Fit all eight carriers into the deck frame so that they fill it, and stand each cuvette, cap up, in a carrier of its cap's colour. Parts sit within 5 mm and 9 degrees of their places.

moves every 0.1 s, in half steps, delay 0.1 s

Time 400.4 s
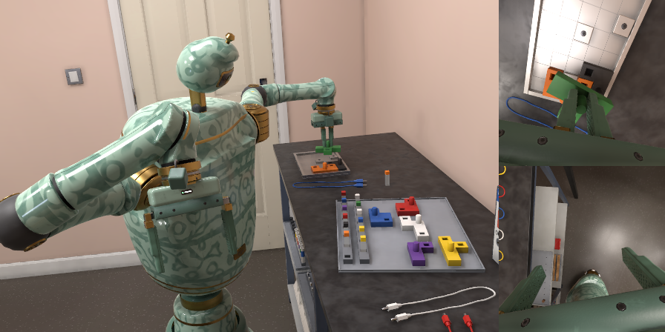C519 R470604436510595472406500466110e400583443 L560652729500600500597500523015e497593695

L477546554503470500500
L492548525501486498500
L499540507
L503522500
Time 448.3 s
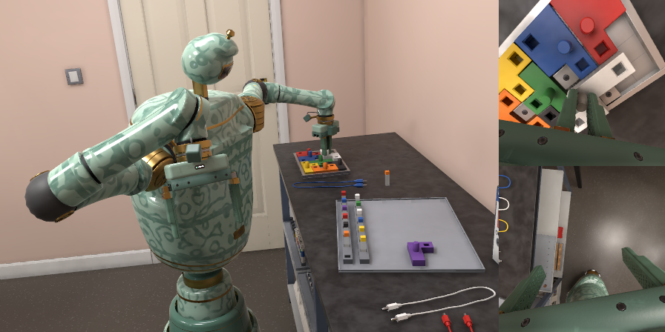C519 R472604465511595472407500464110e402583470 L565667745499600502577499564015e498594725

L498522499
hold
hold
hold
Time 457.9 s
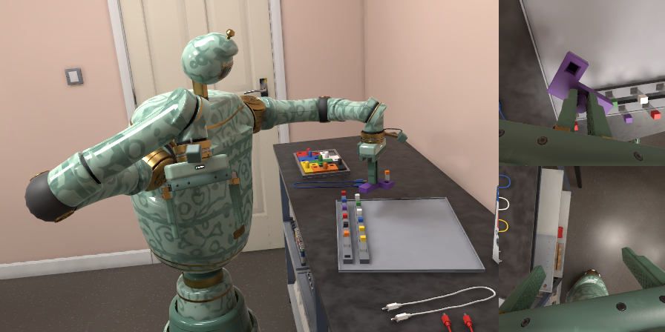C519 R472604465511595472407500464110e402583470 L584651628500600500445500417015e551604696

L480500642502530501500
L482500640502528501500
L482500640500524500500
L482498640500524500500
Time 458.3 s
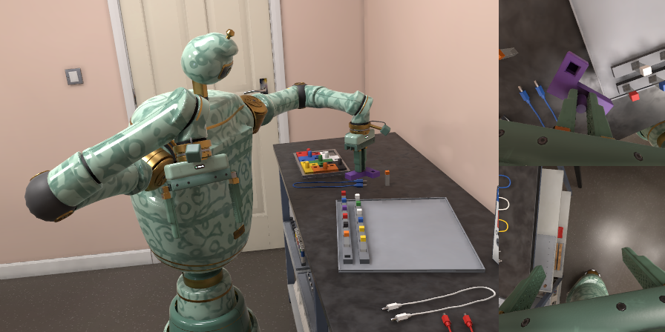C519 R472604465511595472407500464110e402583470 L580651657500600500429500430015e531591714

L480498639500522500500e400444543
L482498640500522500500e410464530
L482500640501520498500
L483500639501518498500
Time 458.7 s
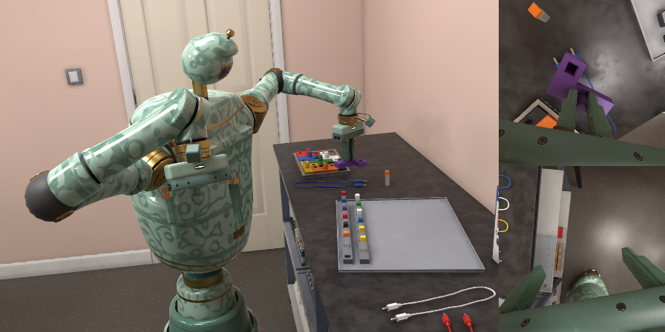C519 R472604465511595472407500464110e402583470 L575651686500600500418499442015e511582721

L483498642503518500500
L483498639503518500500e450504509
L484500637501516498500e458514509
L484500640501514498500e471516506
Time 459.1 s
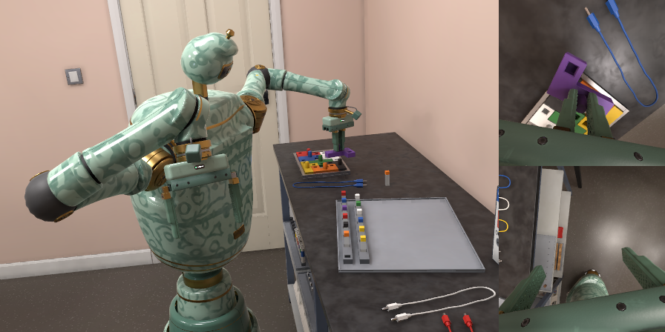C519 R472604465511595472407500464110e402583470 L571651716500600500412500453015e500582723

L483500639503512500500e486516504
L483498639503512500500e497520503
L486498639503510500500e510522501
L485502633503508500500e527526500
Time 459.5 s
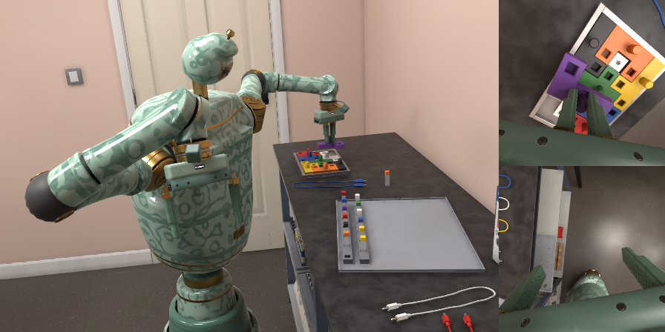C519 R472604465511595472407500464110e402583470 L566651745500600500408500461015e499586724

L487508621503506500500
L491526590504504498500
L496542560504504498500
L501546530
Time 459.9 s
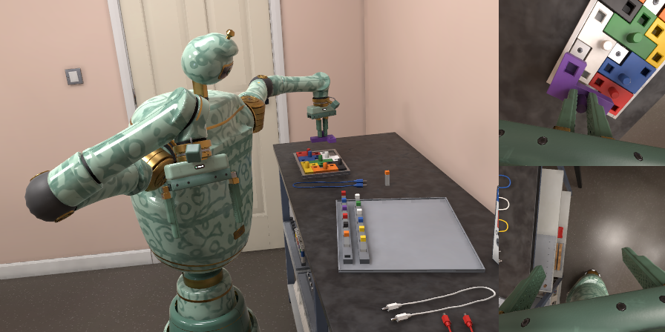C519 R472604465511595472407500464110e402583470 L563655767500600500407500464015e507592723

L502538510
L503524500
L503510497
hold
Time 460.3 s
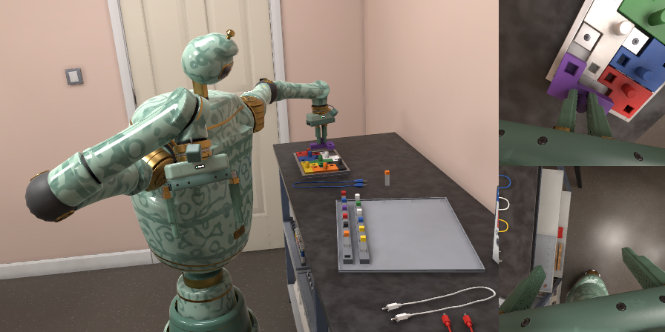C519 R472604465511595472407500464110e402583470 L563662769500600501406501465015e508594723

hold
hold
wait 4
L504502493500504500500
L506506490500506500500
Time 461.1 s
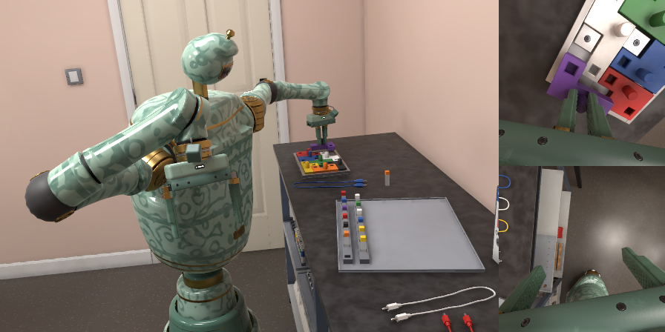C519 R472604465511595472407500464110e402583470 L563662769500600501406501465015e509594723

L505514491500506500500
L501518496
L497516497
L495510496
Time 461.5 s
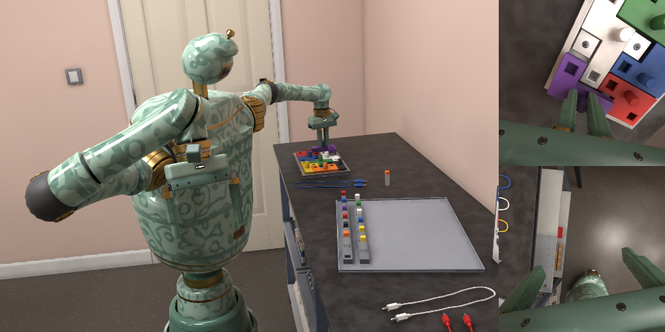C519 R472604465511595472407500464110e402583470 L564666767500600501405500469015e509595723

L495508496
L497510497
L498514499
L498514499
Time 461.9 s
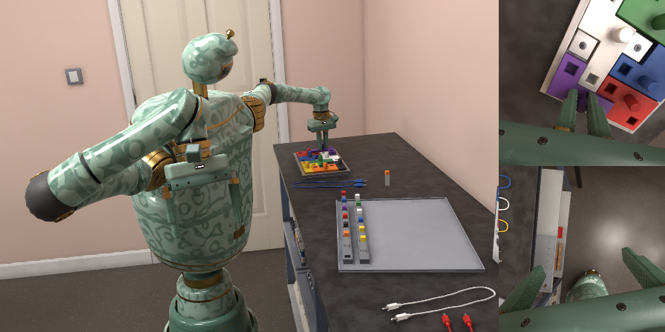C519 R472604465511595472407500464110e402583470 L563669767500600501405501469015e508596723

L498508499
hold
hold
L500504500500500500516
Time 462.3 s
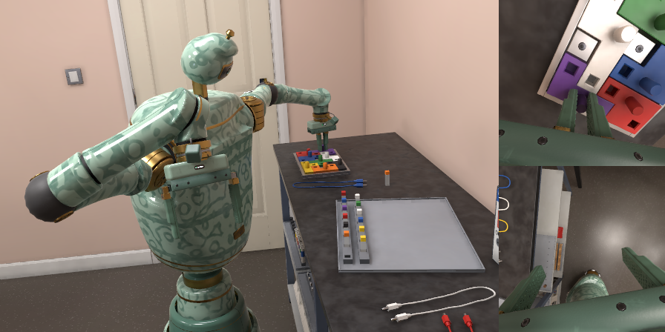C519 R472604465511595472407500464110e402583470 L563669767500600501405500468015e508596723

hold
hold
hold
L499496502
L499474502
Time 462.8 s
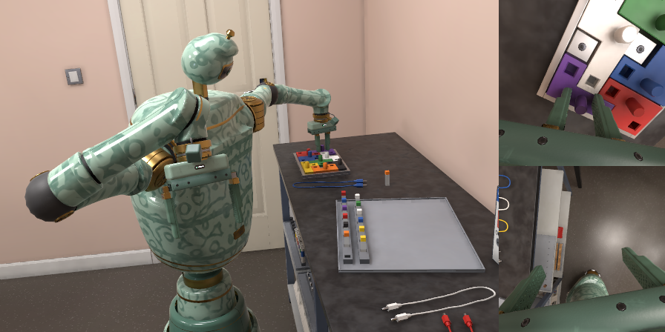C519 R472604465511595472407500464110e402583470 L563670767500600501405500469031e508596723

L501450496
L511434475500498500500
L523436449499494502540
L538454419499488502540
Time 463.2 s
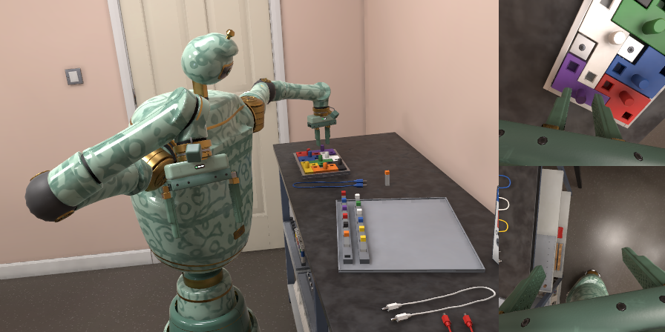C519 R472604465511595472407500464110e402583470 L565659764501600501405501467031e505591723

L549476394499484502540
L554492383499478502529e514488496
L554500383499474502500
L554500383497470500500
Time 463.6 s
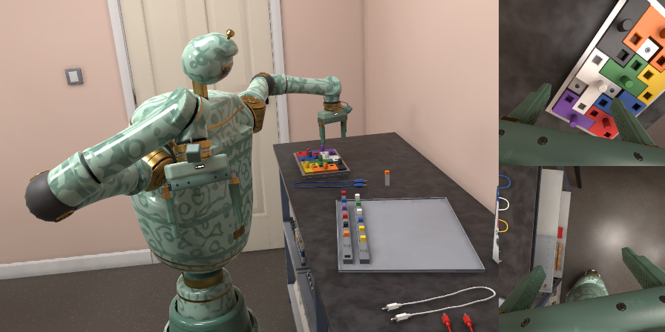C519 R472604465511595472407500464110e402583470 L575654743500600501411500455090e508587723

L554500383497464500500
L555500381497460500500
L553502384499456502500
L553500384500450500500
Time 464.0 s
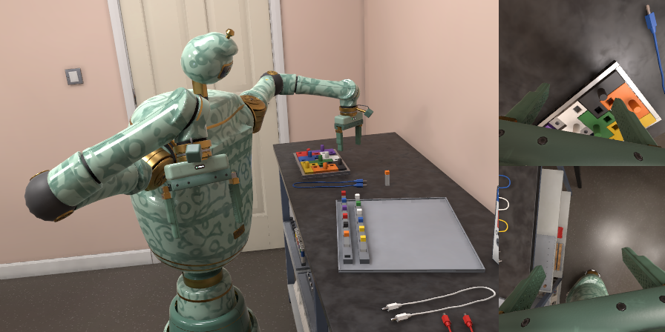C519 R472604465511595472407500464110e402583470 L587655719500600501426500433090e518587720

L554500386500446500500
L554498386498442499500
L553500387497438500500
L547502400497440500500
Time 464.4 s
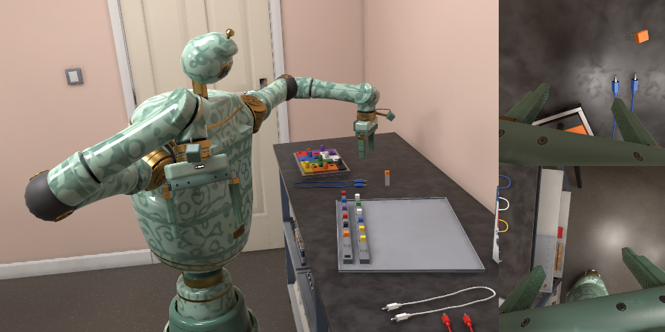C519 R472604465511595472407500464110e402583470 L599655695500600501457501410090e532593713

L542508412500444500500
L533514431500454500500
L527520444500464500500
L516524466498476499500
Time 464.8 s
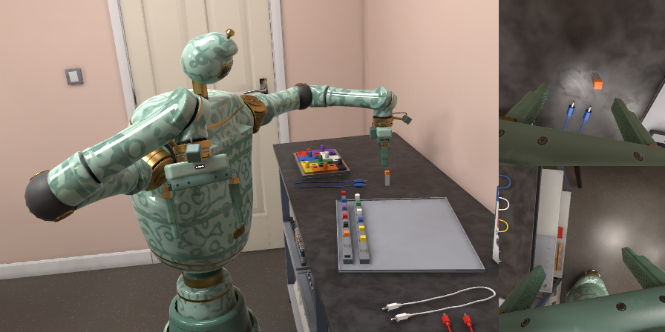C519 R472604465511595472407500464110e402583470 L608657678499600500493500400090e543599706

L507524482500488497500
L501514496
L500504500500500500500
hold
